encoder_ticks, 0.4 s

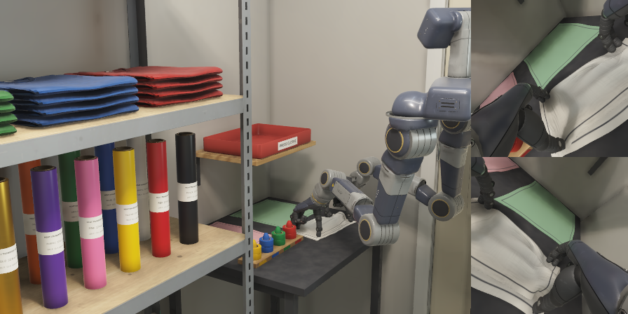R joints 16 10 -11 93 4 -65 -3, 516 -236 775, 1 0 -100, 100 -3 1, 74, tips 13 -8 124, 21 80 125, 4 81 125, -10 40 66, -22 40 59. L joints -27 25 -9 75 -13 -66 28, 527 -42 776, 1 0 -100, -99 17 -1, 84, tips 14 -1 125, 21 -100 125, 4 -100 125, -10 -40 66, -21 -39 60. Torso joints 573. Base. Camera -461 1659 1490, 59 -77 -22, -80 -61 -2
2228,2164,1927,3107,2092,1305,2012,74,13,-8,124,21,80,125,4,81,125,-10,40,66,-22,40,59,1740,2328,1951,2905,1897,1300,2367,84,14,-1,125,21,-100,125,4,-100,125,-10,-40,66,-21,-39,60,573,0,0,2048

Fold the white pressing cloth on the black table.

2227,2184,1929,3146,2094,1245,2016,74,13,-8,124,21,80,125,4,81,125,-10,41,65,-21,40,59,1740,2340,1952,2948,1904,1244,2352,87,13,2,124,21,-100,125,4,-100,126,-10,-40,66,-21,-39,60,573,0,0,2048
